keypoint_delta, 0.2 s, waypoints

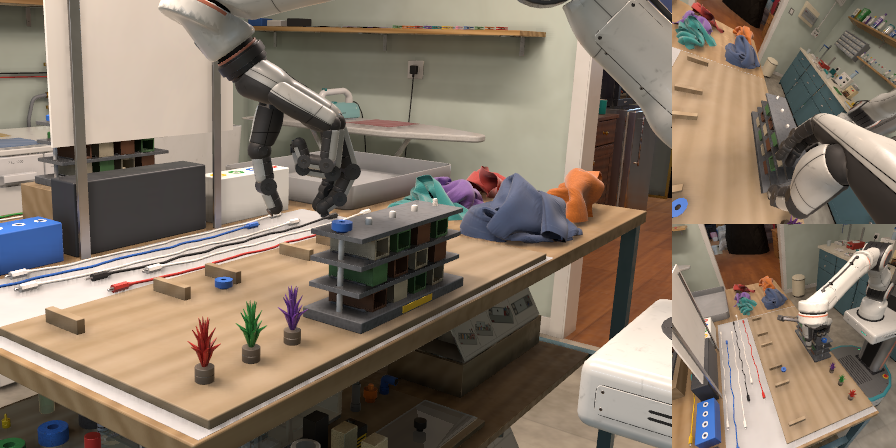R -45 212 1041, 0 100 -1, 97 0 25, 44, tips 21 34 177, 34 99 178, 9 99 178, -14 57 94, -31 55 85. Base. Camera 1233, 1 23 97, 100 -3 0

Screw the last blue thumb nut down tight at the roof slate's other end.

R492506505498500491500500513t501500500i500500500m501500500r500500500l500500500 B500500500
